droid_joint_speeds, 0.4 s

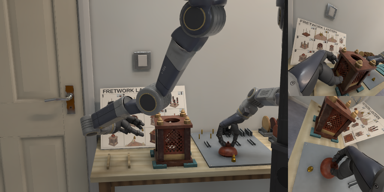R joints 48 -21 -22 96 28 -59 -70, 350 -182 54, 0 0 -100, 86 51 0, 21, tips 15 26 125, 24 61 126, 6 64 126, -10 40 66, -22 39 60. L joints 22 38 8 23 65 -93 -60, 502 165 144, -35 -80 -49, -84 51 -22, 51, tips 15 -14 125, 24 -80 126, 6 -80 126, -10 -40 66, -21 -39 59. Torso joints 771. Base. Camera -661 887 581, 82 -53 -21, -54 -84 -3

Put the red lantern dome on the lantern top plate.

[0.00, 0.00, -0.01, 0.04, -0.02, -0.02, 0.03, 0.97, 0.002, 0.030, -0.007, -0.002, -0.004, -0.004, 0.000, -0.015, -0.006, 0.000, 0.000, -0.008, 0.002, 0.000, -0.006, 0.00, 0.00, 0.00, 0.00, 0.00, 0.00, 0.00, 0.46, 0.000, 0.000, 0.000, 0.000, 0.000, 0.000, 0.000, 0.000, 0.000, 0.000, 0.000, 0.000, 0.000, 0.000, 0.000, 0.000, 0.000, 0.000, 0.000]
